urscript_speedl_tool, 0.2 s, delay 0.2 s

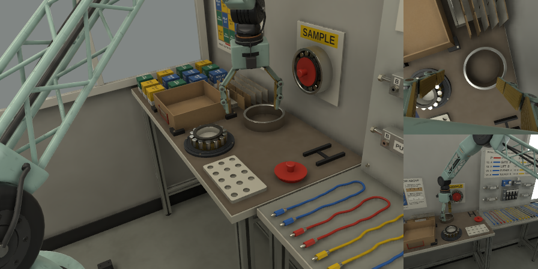R 116 569 1142, 0 100 2, 100 0 -2, 158. Camera 646, -5 50 87, 99 11 0

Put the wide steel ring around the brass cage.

speedl(in_tool([0.026, 0.038, 0.044, 0.00, -0.02, -0.06]), a=5)
rq_move(26)
